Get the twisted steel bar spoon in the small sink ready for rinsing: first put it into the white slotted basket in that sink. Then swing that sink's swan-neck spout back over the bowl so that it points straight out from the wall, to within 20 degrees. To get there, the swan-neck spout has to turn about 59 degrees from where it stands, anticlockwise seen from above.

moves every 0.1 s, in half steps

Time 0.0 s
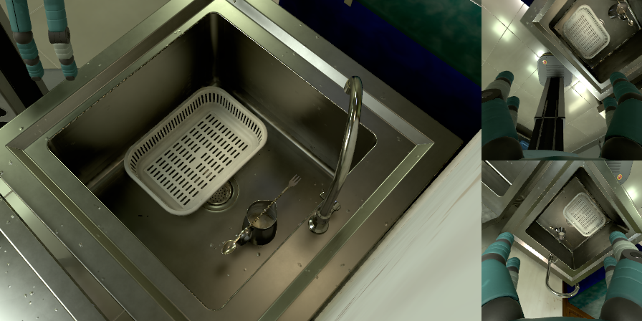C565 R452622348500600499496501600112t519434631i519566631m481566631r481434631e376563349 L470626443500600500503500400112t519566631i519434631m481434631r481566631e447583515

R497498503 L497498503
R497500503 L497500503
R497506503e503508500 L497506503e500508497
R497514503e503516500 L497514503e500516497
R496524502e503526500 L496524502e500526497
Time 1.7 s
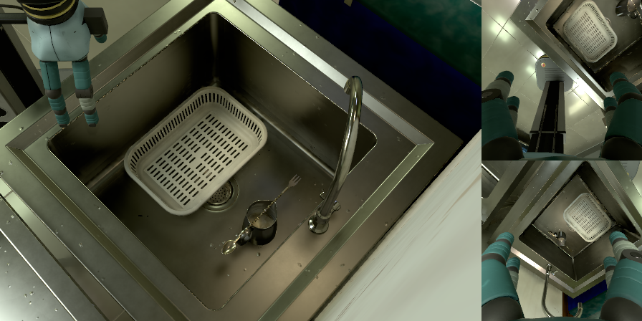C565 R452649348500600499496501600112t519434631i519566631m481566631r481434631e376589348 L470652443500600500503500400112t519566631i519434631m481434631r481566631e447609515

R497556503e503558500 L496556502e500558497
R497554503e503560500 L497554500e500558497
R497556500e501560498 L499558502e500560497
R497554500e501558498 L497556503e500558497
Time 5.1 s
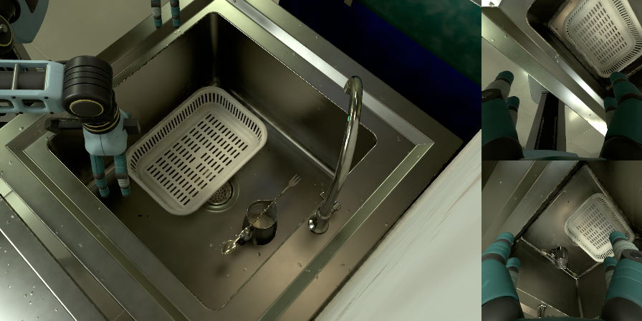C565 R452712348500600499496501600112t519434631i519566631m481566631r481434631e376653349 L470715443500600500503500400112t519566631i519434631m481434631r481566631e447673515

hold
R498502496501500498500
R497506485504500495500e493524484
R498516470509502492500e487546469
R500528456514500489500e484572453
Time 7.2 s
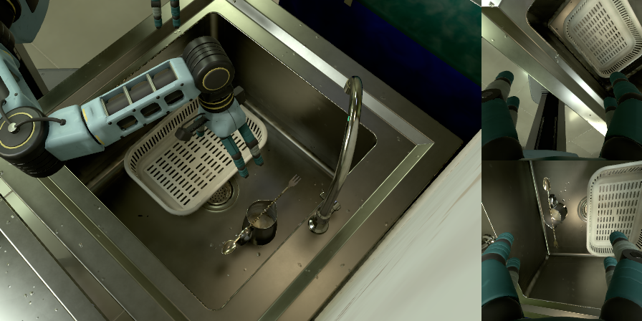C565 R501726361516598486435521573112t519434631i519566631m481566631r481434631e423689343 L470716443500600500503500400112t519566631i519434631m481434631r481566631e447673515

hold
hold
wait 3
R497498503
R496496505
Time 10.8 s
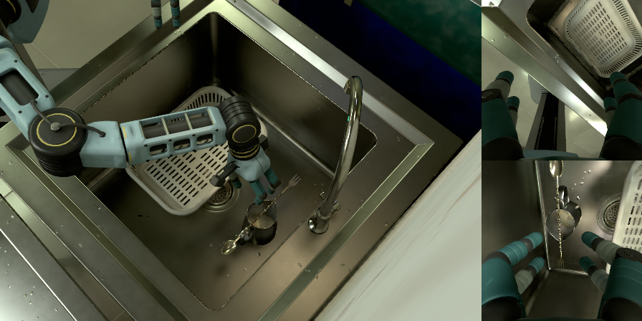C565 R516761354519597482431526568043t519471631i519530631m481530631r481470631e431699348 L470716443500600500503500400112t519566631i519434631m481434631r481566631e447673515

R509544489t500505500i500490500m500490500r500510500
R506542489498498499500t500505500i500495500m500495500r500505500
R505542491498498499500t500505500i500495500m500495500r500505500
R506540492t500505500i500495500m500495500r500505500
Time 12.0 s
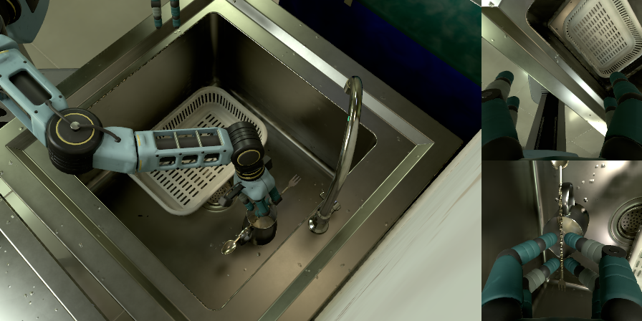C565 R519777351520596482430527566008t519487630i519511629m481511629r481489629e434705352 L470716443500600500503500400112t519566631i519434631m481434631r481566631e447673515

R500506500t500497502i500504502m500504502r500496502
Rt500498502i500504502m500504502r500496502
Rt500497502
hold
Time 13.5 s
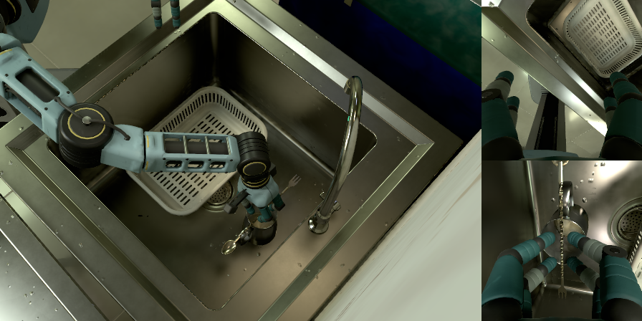C565 R520782350515598486428520567014t519485632i519515631m481515631r481485631e438708357 L470716443500600500503500400112t519566631i519434631m481434631r481566631e447673515

R504512495
R503512497503500503500
R501514498
R500514500502500501500
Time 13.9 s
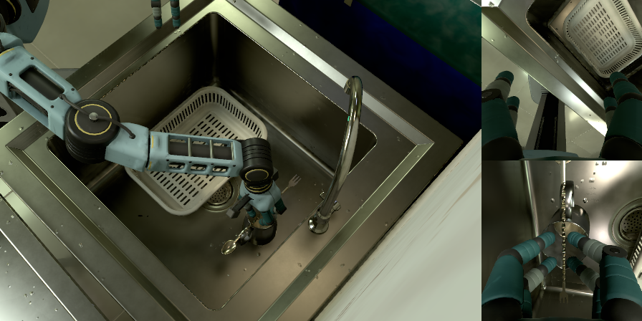C565 R521784349513598488428518567014t519485632i519515631m481515631r481485631e440710360 L470716443500600500503500400112t519566631i519434631m481434631r481566631e447673515

R499514502
R499512502
R499510502
R499508502
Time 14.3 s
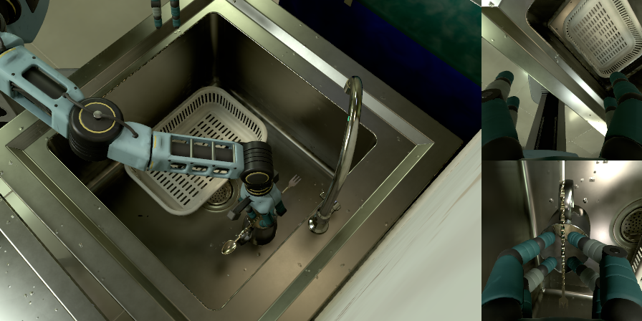C565 R521786349513599489428517567014t519485632i519515631m481515631r481486631e441711361 L470716443500600500503500400112t519566631i519434631m481434631r481566631e447673515

Rr500499500
hold
hold
Rt500505500i500495500m500496500r500504500
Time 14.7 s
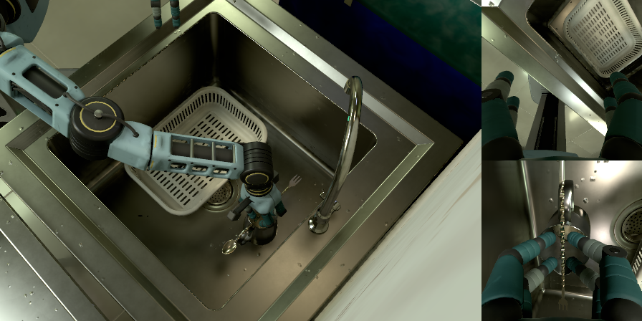C565 R522787349513599489428517567013t519486631i519514631m481514631r481487631e441711362 L470716443500600500503500400112t519566631i519434631m481434631r481566631e447673515

R499498502m500495500
Rt500506500i500495500
Rt500506500i500495500m500495500r500504500
Rt500506500i500495500m500495500r500504500
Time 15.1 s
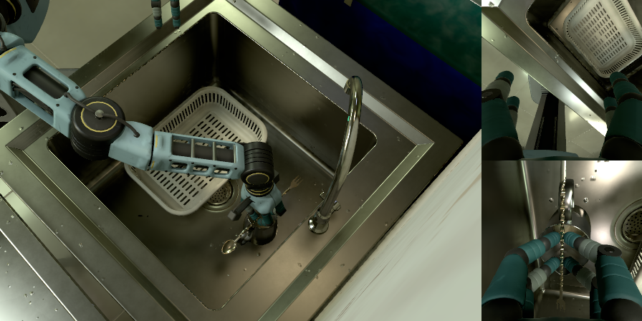C565 R522787349513599489428517567001t519492632i519509632m481509631r481490631e441711362 L470716443500600500503500400112t519566631i519434631m481434631r481566631e447673515

Rt500501500i500499500m500495500r500504500
Rt500504498i500494497m500495498r500504498
Rt500508495i500486493m500489494r500512494
Rt500513493i500480489m500482490r500518490
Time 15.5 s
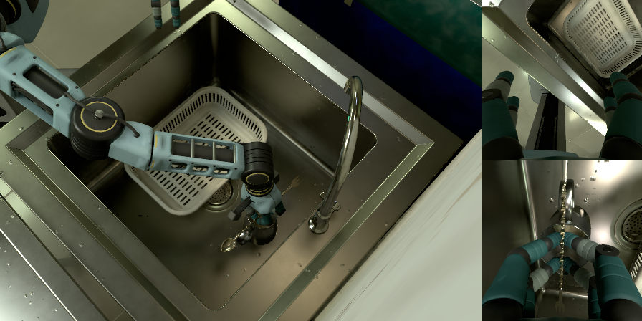C565 R522787349513599489428517567000t519497630i519504629m481504630r481495629e441711362 L470716443500600500503500400112t519566631i519434631m481434631r481566631e447673515

Rt500512494i500482490m500483490r500518491
Rr500515492
Ri500486492
R496496502
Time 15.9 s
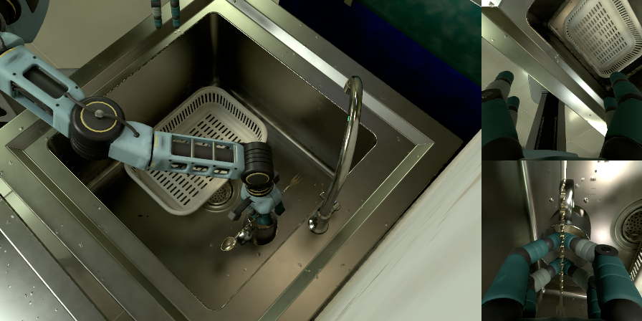C565 R522787349513599489428517567000t519496630i519504629m481502629r481496629e441711362 L470716443500600500503500400112t519566631i519434631m481434631r481566631e447673515

Rm500487493
hold
hold
hold
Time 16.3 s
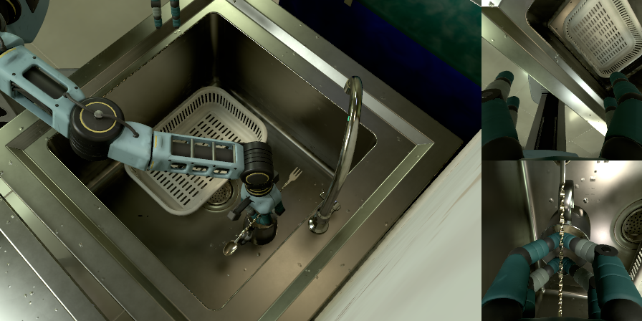C565 R522787349513599489428517567000t519497630i519503629m481505630r481494630e441711362 L470716443500600500503500400112t519566631i519434631m481434631r481566631e447673515

Rt500506497i500490495m500489494r500512494
Rt500499500i500499500m500498499r500503499
Rt500494501i500506502m500504501r500497501
Ri500506502m500507503r500493503
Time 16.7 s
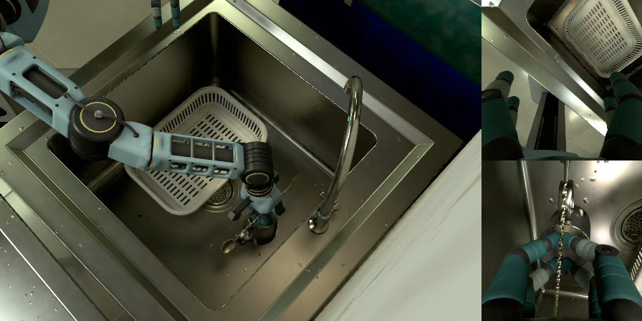C565 R522787349513599489428517567000t519494631i519505630m481506630r481493630e441711362 L470716443500600500503500400112t519566631i519434631m481434631r481566631e447673515

Rm500504501r500497501
hold
R497498500
Rt500498500i500502500m500502500r500498500
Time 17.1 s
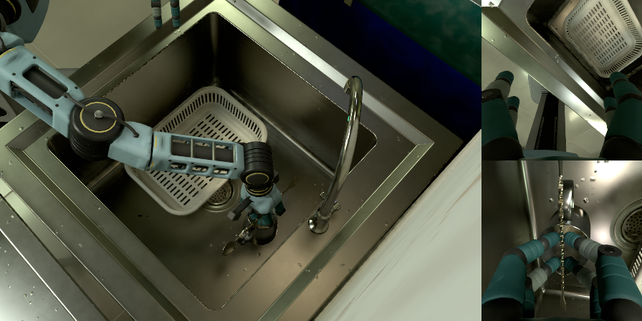C565 R522787349513599489428517567003t519490631i519510631m481510631r481491631e441711362 L470716443500600500503500400112t519566631i519434631m481434631r481566631e447673515

hold
hold
hold
Rt500498500i500502500m500502500r500498500
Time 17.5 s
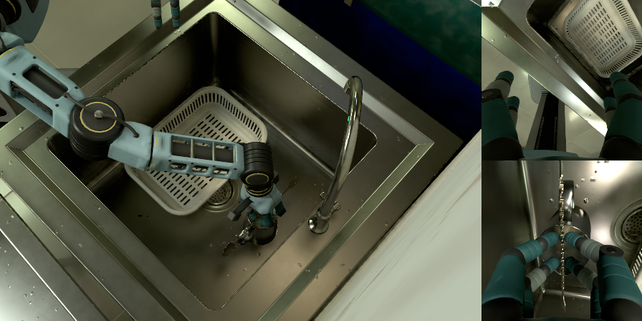C565 R522787349513599489428517567006t519489631i519511631m481511631r481489631e441711362 L470716443500600500503500400112t519566631i519434631m481434631r481566631e447673515

Rr500498500
Rr500498500
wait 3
R496494502
R496492502
R495488503
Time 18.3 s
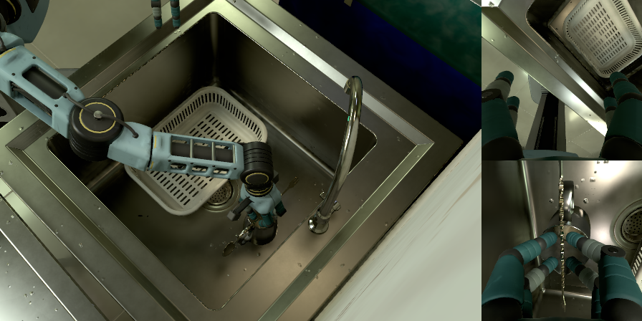C565 R521786348513599489428517567010t519487631i519513631m481513631r481487631e441711361 L470716443500600500503500400112t519566631i519434631m481434631r481566631e447673515

R496486505
R495484503t500498500i500502500m500502500r500498500
R495482503
R492482501
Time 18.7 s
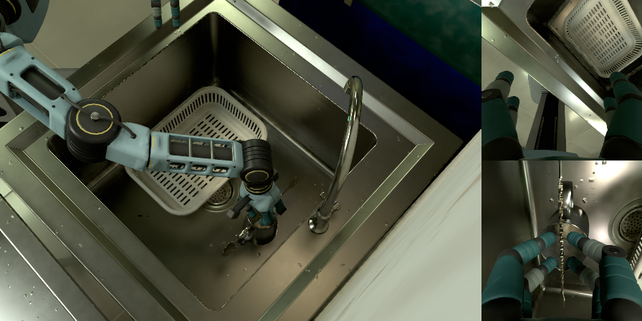C565 R521784349513598489428517567013t519485631i519514631m481514631r481486631e440710360 L470716443500600500503500400112t519566631i519434631m481434631r481566631e447673515

R491482498
R488486496
R488490493
R486492491
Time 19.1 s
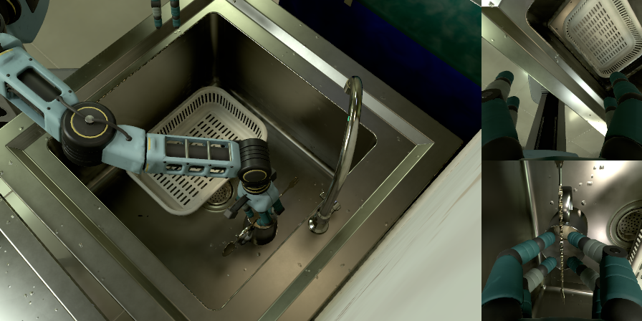C565 R520783348513598489428517567014t519485631i519515631m481515631r481485631e439709358 L470716443500600500503500400112t519566631i519434631m481434631r481566631e447673515

R488494490
R488496490
R488498490
R486498489
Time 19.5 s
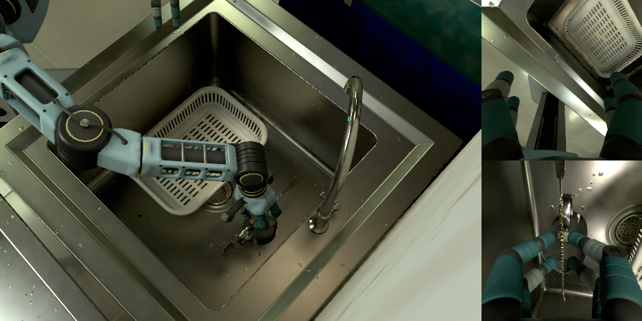C565 R518782346513599489428517567014t519485631i519515631m481515631r481485631e437708356 L470716443500600500503500400112t519566631i519434631m481434631r481566631e447673515

R488500490
R488502490
R488504490
R489506491
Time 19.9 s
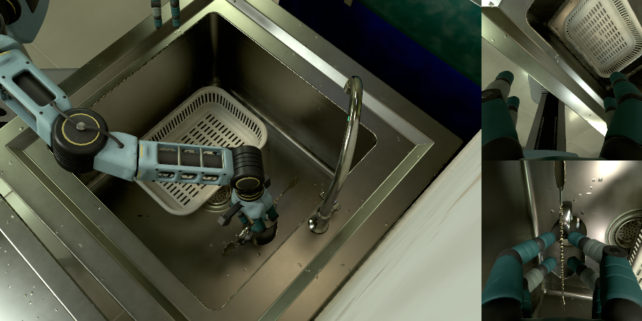C565 R517783344513599489428517567014t519485631i519515631m481515631r481485631e436708354 L470716443500600500503500400112t519566631i519434631m481434631r481566631e447673515

R494510492
R497510495
R500512497
R500510500
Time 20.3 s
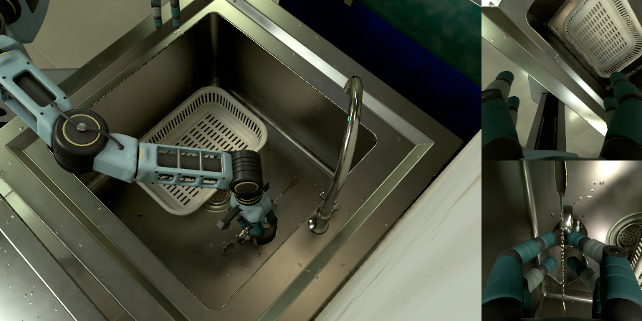C565 R516785343513599489428517567014t519485631i519515631m481515631r481485631e435709354 L470716443500600500503500400112t519566631i519434631m481434631r481566631e447673515

R499510502
R499508502
hold
hold
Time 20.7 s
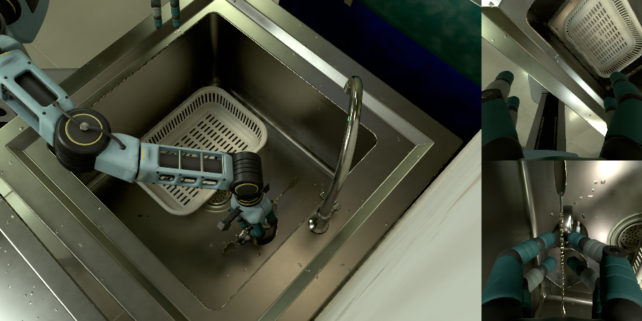C565 R516787343513599489428517567014t519485631i519515631m481515631r481485631e436710355 L470716443500600500503500400112t519566631i519434631m481434631r481566631e447673515

hold
Rt500501500i500498500m500498500r500501500
Rt500502499i500496498m500495498r500504498
Rt500506498i500490496m500490496r500510496
Rt500501500i500498499m500497499r500502499
Rt500504499i500494498m500494498r500506498
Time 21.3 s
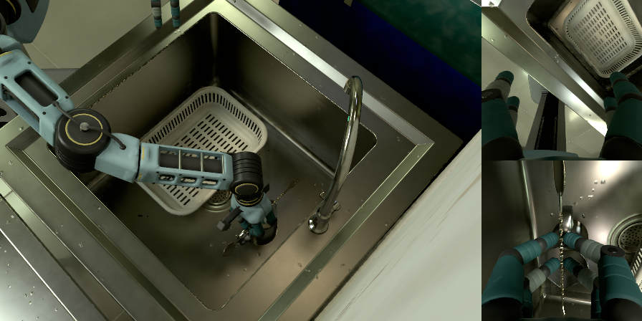C565 R516787343513599489428517567005t519488630i519510629m481509629r481490629e436710355 L470716443500600500503500400112t519566631i519434631m481434631r481566631e447673515

Rt500506498i500491497m500490496r500509497
Rt500508497i500488495m500487495r500512495
hold
Ri500491496m500489495r500511495
hold
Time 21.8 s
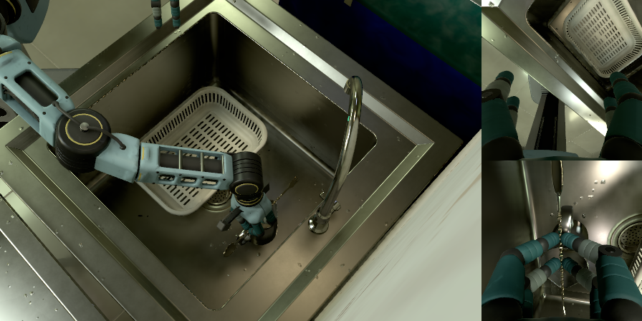C565 R516787343513599489428517567000t519490630i519507629m481507629r481491629e436710355 L470716443500600500503500400112t519566631i519434631m481434631r481566631e447673515

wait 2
R499494502
R499492502
R499486502
R497482503
R496474502
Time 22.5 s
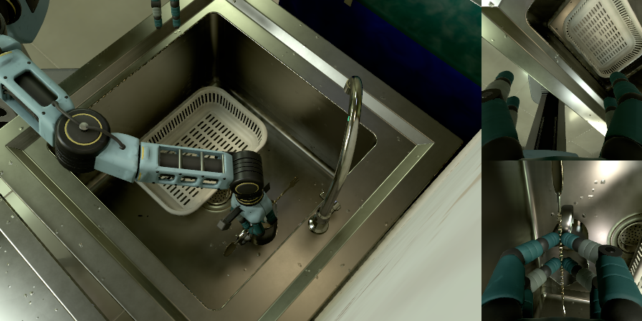C565 R517785343513599489428517567000t519490630i519507629m481507629r481491629e436709355 L470716443500600500503500400112t519566631i519434631m481434631r481566631e447673515

R495470503
R492466506e498480490
R491466511
R485466516
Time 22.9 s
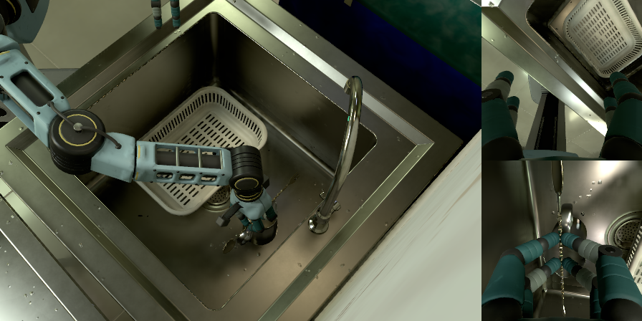C565 R516781344513598489428517567000t519490630i519507629m481507629r481491629e435707353 L470716443499600500503500400112t519566631i519434631m481434631r481566631e447673515

R478466521
R471468526
R467470535502502501500
R458476545502504501500
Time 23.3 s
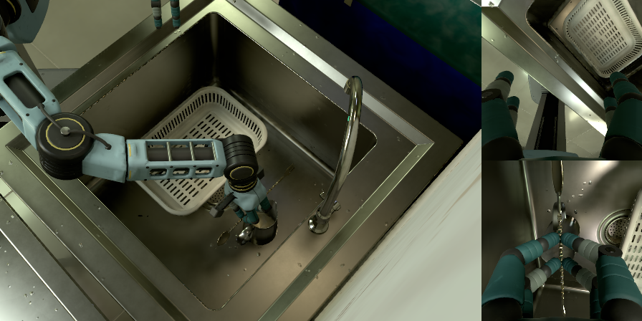C565 R512776347513598489428517567000t519490630i519507629m481507629r481491629e431704349 L470716443499600500503500400112t519566631i519434631m481434631r481566631e447673515

R450482558503506503500
R442490571503508503500
R437496580503512505500
R431502588503514505500
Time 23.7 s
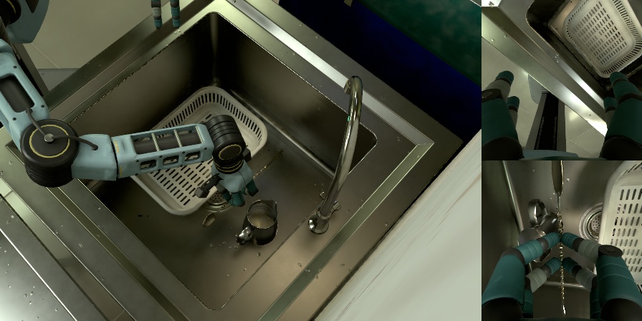C565 R504774357512599489431516570000t519490630i519507629m481507629r481491629e426702345 L470716443499600500503500400112t519566631i519434631m481434631r481566631e447673515

R424506590503514505500
R417514592506514505500
R415520591506516505500
R418528591506518505500
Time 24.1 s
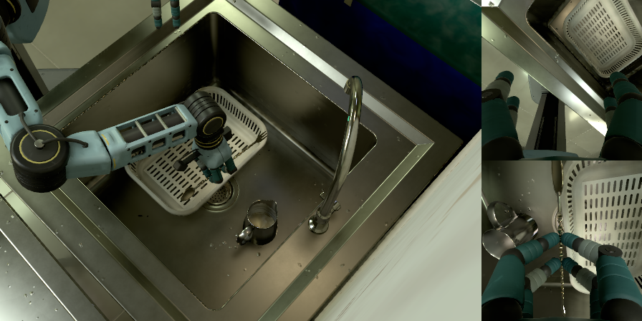C565 R494775370510599490436514575000t519490630i519507629m481507629r481491629e422703342 L470716443499600500503500400112t519566631i519434631m481434631r481566631e447673515

R425534589506518505500
R433542582506516505500
R441548573506516505500e512516510
R450554558506514505500e515516513
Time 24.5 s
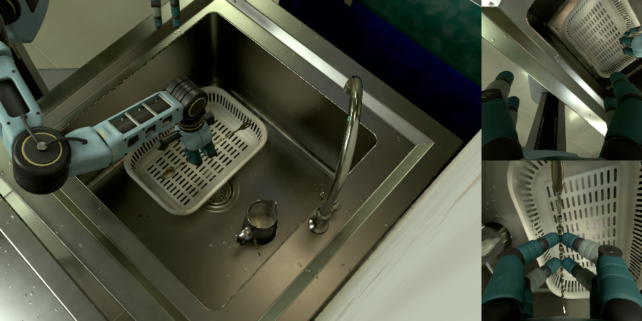C565 R482782385506599492443510582000t519490630i519507629m481507629r481491629e422705343 L470716443499600500503500400112t519566631i519434631m481434631r481566631e447673515

R459558547505514504500e515516513
R467560537505512504500
R473558530503510503500
R479558519
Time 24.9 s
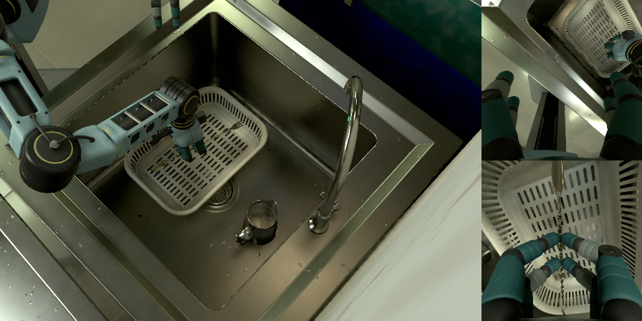C565 R476792391504600494449507586000t519490630i519507629m481507629r481491629e424708345 L470716443500600500503500400112t519566631i519434631m481434631r481566631e447673515

R484556513502504501500
R491552505
R493548505
R496542505
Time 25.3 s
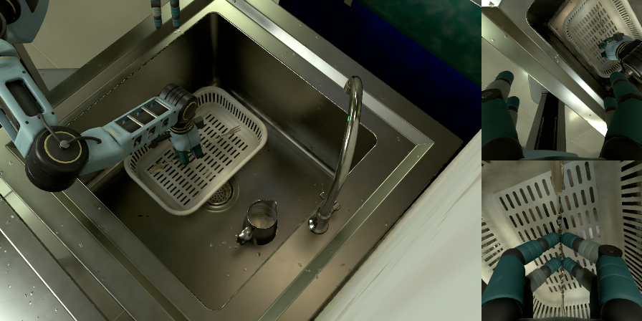C565 R475800393503600495451506587000t519490630i519507629m481507629r481491629e426711346 L470716443500600500503500400112t519566631i519434631m481434631r481566631e447673515

R497536503
R497526503
R499516502
R499508502
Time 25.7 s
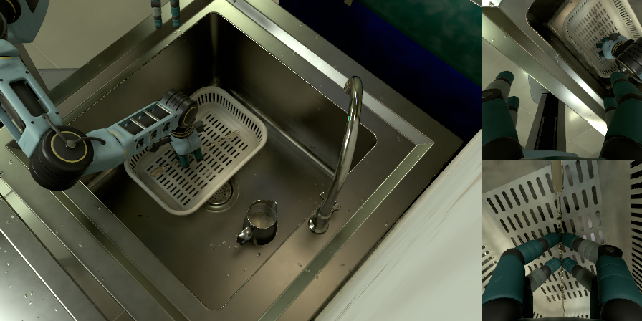C565 R474805393503600495451506587000t519490630i519507629m481507629r481491629e427713348 L470716443500600500503500400112t519566631i519434631m481434631r481566631e447673515

hold
R499500502
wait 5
R500498500
hold
hold
hold
R499500502
